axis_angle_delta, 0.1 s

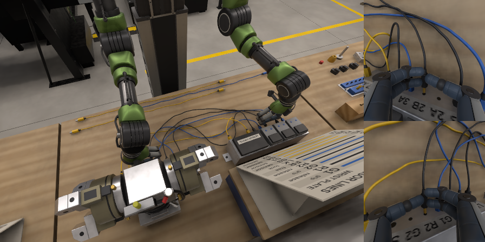R 483 -241 36, -4 35 -94, -3 94 35, 2, tips 0 -9 127, 12 9 131, -12 10 131. L 487 277 35, -4 -35 -94, 8 93 -35, 2, tips 0 10 128, 12 -9 131, -12 -10 131. Base. Camera 757 -206 691, -52 18 -84, 35 94 -1

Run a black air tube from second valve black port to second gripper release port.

right position: 0.4 0.0 0.0; rotation: -0.01 0.31 -0.95 0.2; gripper: 0.0; thumb: 0.0 0.9 -0.5; index: 0.0 -1.1 -0.7; middle: 0.0 -1.1 -0.8
left position: 0.4 -0.1 0.0; rotation: 0.02 0.62 -0.78 0.1; gripper: 0.0; thumb: 0.0 -0.9 -0.4; index: 0.0 1.2 -0.9; middle: 0.0 1.2 -0.8
base: 0.0 0.0 0.0
